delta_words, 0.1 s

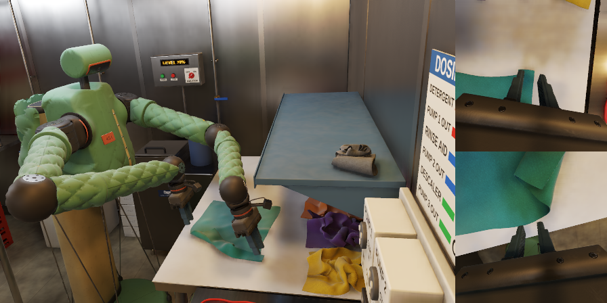R -199 699 1209, 17 98 -5, -28 0 -96, 23. L 45 699 1002, 31 94 -15, -42 0 -91, 26. Base. Camera 1646, -3 34 94, 100 8 0

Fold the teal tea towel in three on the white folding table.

R right 8 up 15 away 9 cw 1 open 9 L up 15 away 25 ccw 1 open 8 B500500500
